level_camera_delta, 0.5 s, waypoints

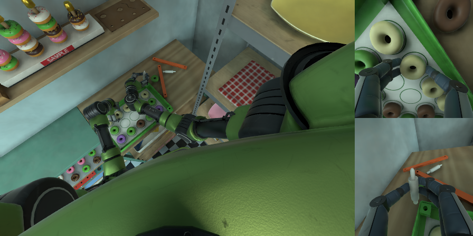R -208 744 544, 39 37 85, 87 15 -46, 10, tips 0 -14 144, 12 13 146, -12 14 146. L -373 825 313, 0 100 0, 5 0 100, 45, tips 0 30 144, 12 -32 146, -12 -32 146. Base. Camera 848, 0 94 33, 100 0 0

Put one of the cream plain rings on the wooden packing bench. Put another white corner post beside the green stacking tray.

R498508522476524534490t500525486i500479490m500479490 L440454536500501499484t500488497i500510498m500512498 B500500500
